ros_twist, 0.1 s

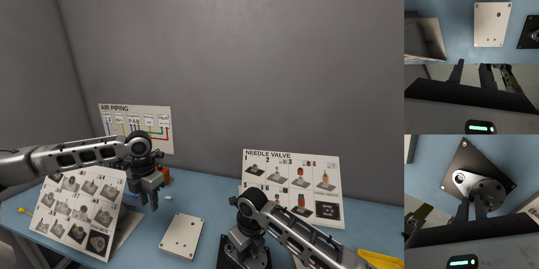R 423 68 72, 0 0 -100, 88 -47 0, 14. L 328 357 213, 0 0 -100, 0 -100 0, 35. Base. Camera 121 46 563, 82 47 -33, 49 -87 0

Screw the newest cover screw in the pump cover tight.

right_twist: {linear: {x: 0.000, y: 0.000, z: 0.000}, angular: {x: 0.00, y: 0.00, z: 2.06}}
right_gripper: {position: 0.014}
left_twist: {linear: {x: 0.000, y: 0.000, z: 0.000}, angular: {x: 0.00, y: 0.00, z: 0.00}}
left_gripper: {position: 0.035}
cmd_vel: {linear: {x: 0.000, y: 0.000}, angular: {z: 0.00}}
